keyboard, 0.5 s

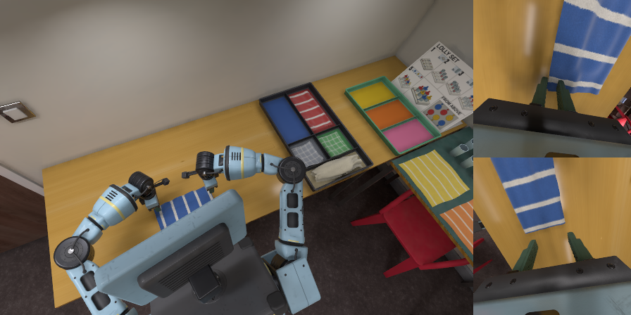R -82 1015 395, 0 100 0, -41 0 91, 60. L -317 1107 317, 9 98 -18, 40 -20 -90, 20. Base. Camera 1943, 4 89 46, 100 -4 0

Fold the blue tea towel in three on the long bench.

L> s2 x1
